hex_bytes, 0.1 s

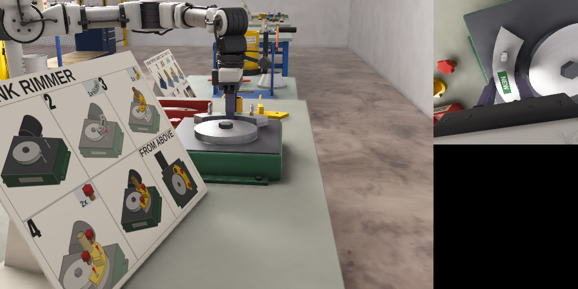R 34 292 1134, 0 100 -1, -13 -1 -99, 39. Base. Camera 369, 0 31 95, 100 1 0

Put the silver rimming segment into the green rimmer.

800800800800800800819800800800
